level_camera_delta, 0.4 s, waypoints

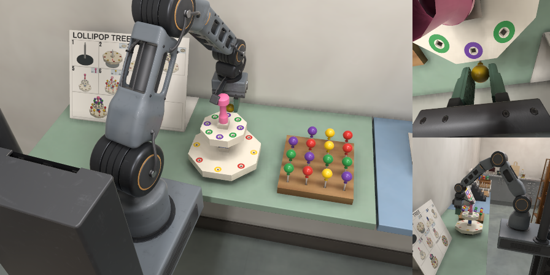R 25 755 980, 0 100 3, -97 -1 25, 26. Base. Camera 894, -4 67 74, 100 6 0

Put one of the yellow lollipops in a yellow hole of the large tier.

R500510500500500500494 B500500500
